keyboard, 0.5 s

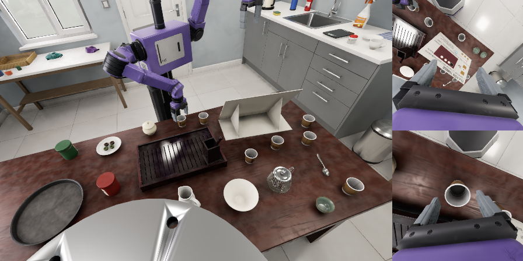R -157 752 900, 0 100 0, 68 0 73, 86. L 242 275 1004, 0 100 0, 77 0 64, 94. Base. Camera 834, -5 70 71, 100 8 0

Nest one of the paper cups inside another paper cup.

R> a1 f10 x28
